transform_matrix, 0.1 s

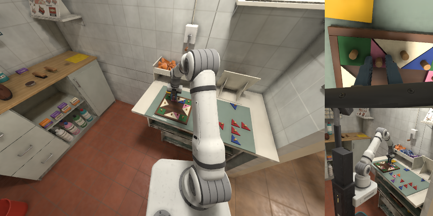R 646 112 37, 0 0 -100, -15 -99 0, 22. Base. Camera 1 156 662, 64 5 -76, 8 -100 0
matrix: 0.989 -0.151 -0.005 0.646 -0.151 -0.989 -0.001 0.112 -0.004 0.002 -1.000 0.037; gripper: 0.022
base: 0.000 0.000 0.000

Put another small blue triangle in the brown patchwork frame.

matrix: 0.989 -0.151 -0.004 0.646 -0.151 -0.989 -0.001 0.112 -0.004 0.002 -1.000 0.050
